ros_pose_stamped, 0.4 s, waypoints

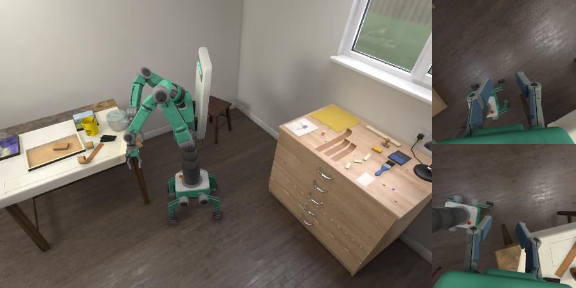R 380 114 1022, 0 35 -94, 100 1 0, 47. L 374 388 1025, 0 35 -94, 100 1 0, 46. Base. Camera 10 1693 2310, -10 -75 -66, -99 13 1
right_pose: {position: {x: 0.3796, y: 0.1140, z: 1.0223}, orientation: {x: -0.694, y: -0.699, z: -0.124, w: 0.125}}
right_gripper: {position: 0.0469}
left_pose: {position: {x: 0.3736, y: 0.3877, z: 1.0248}, orientation: {x: -0.694, y: -0.698, z: -0.123, w: 0.125}}
left_gripper: {position: 0.0461}
base: {forward: 0.0000, left: 0.0000, turn_left: 0.000}

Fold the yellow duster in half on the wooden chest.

right_pose: {position: {x: 0.3802, y: 0.1135, z: 1.0218}, orientation: {x: -0.695, y: -0.698, z: -0.122, w: 0.121}}
left_pose: {position: {x: 0.3745, y: 0.3870, z: 1.0247}, orientation: {x: -0.694, y: -0.698, z: -0.123, w: 0.125}}
base: {forward: -0.0354, left: -0.0483, turn_left: 0.147}
